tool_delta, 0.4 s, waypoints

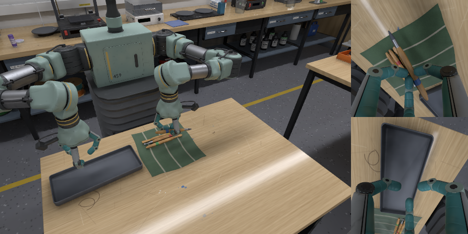R -305 552 499, 0 100 0, -22 0 97, 37, tips 0 -27 133, 23 13 133, -23 13 133. L -21 564 643, 1 100 0, 45 0 -89, 11, tips 0 18 132, 10 -6 132, -8 -6 132. Base. Camera 628, 0 61 79, 100 0 0

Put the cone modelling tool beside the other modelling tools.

R500500500500500500500t500500500i500500500m500500500 L470472514500499501489t500497498i501504499m501504499 B500500500
